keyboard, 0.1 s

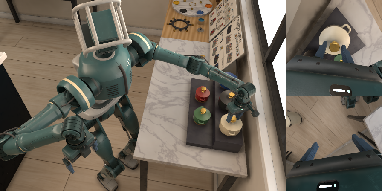R -223 891 459, 0 100 0, 63 0 78, 110. L 465 1030 754, 0 100 0, -94 0 -34, 46. Base. Camera 1216, 1 75 66, 100 -1 0

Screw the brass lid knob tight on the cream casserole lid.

L> x40
